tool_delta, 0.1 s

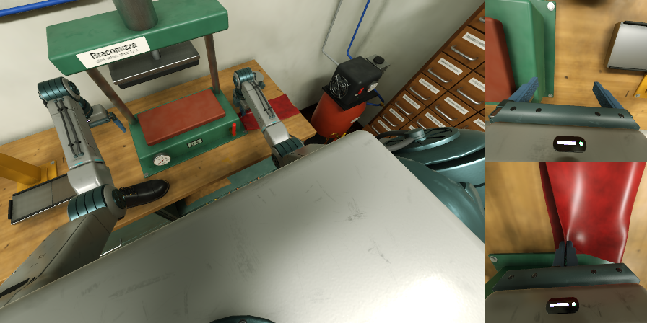R 1 710 630, -2 100 5, 49 5 -87, 2. L -523 594 417, 0 100 0, -89 0 -47, 110. Camera 1595, 0 89 45, 100 0 0

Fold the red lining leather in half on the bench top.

R500499500500500500523 L500500500
